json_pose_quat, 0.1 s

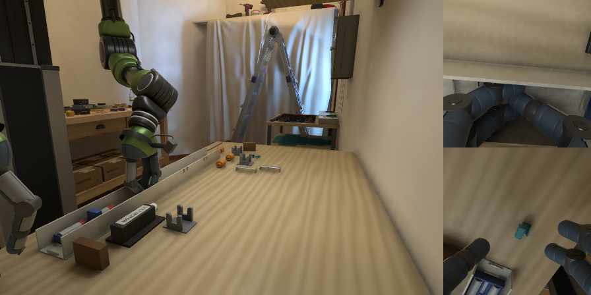R 422 -358 68, 0 0 -100, -84 -55 0, 57, tips 0 -35 145, 12 46 146, -12 34 147. L 415 -66 16, 0 -1 -100, 2 -100 1, 0, tips 0 0 142, 12 -2 144, -12 1 144. Base. Camera 781 -494 246, -37 90 -22, 93 38 0
{"right": {"position": [0.422, -0.358, 0.068], "rotation": [0.000, 0.880, -0.476, -0.001], "gripper": 0.057, "thumb": [0.000, -0.035, 0.145], "index": [0.012, 0.046, 0.146], "middle": [-0.012, 0.034, 0.147]}, "left": {"position": [0.415, -0.066, 0.016], "rotation": [0.005, 1.000, 0.008, 0.001], "gripper": 0.000, "thumb": [0.000, 0.000, 0.142], "index": [0.012, -0.002, 0.144], "middle": [-0.012, 0.001, 0.144]}, "base": [0.000, 0.000, 0.000]}

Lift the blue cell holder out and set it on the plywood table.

{"right": {"position": [0.423, -0.357, 0.068], "rotation": [0.000, 0.881, -0.474, -0.001], "gripper": 0.053, "thumb": [0.000, -0.032, 0.145], "index": [0.012, 0.040, 0.146], "middle": [-0.012, 0.030, 0.147]}, "left": {"position": [0.414, -0.064, 0.009], "rotation": [0.002, 1.000, 0.008, 0.000], "thumb": [0.000, -0.018, 0.130], "index": [0.012, 0.011, 0.137], "middle": [-0.012, 0.016, 0.136]}}
